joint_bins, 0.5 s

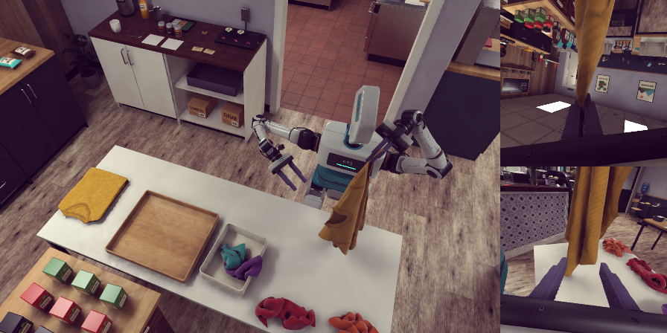R joints 118 108 -96 137 139 -53 -40, 335 -197 324, 40 84 -37, 90 -43 -1, 64. L joints 140 25 -61 76 79 -80 -125, 475 63 772, 89 -42 -17, 36 88 -30, 4. Torso joints 331. Base. Camera 1392 -44 1721, -59 -23 -77, -36 93 -1

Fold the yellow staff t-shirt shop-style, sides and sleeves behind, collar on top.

128 128 128 128 128 128 128 127 127 129 124 143 108 131 217 0 128 128 128 128
